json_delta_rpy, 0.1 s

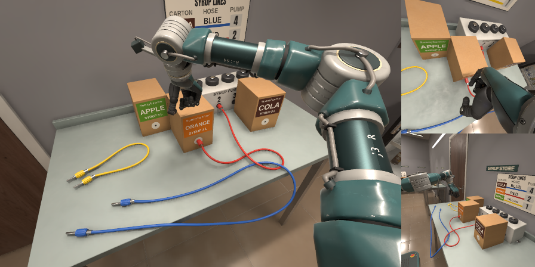R 585 -170 1090, -14 27 -95, 65 -70 -29, 17, tips 17 24 106, 17 69 107, 7 44 75, -10 40 66, -22 39 59. Base. Head -24 40. Camera 131 -39 1410, 69 -31 -65, -41 -91 0

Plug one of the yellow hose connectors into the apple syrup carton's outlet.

{"arm": {"position": {"x": -1.2, "y": 8.4, "z": 1.2}, "rotation": {"roll": -1.0, "pitch": -1.0, "yaw": 3.8}}}
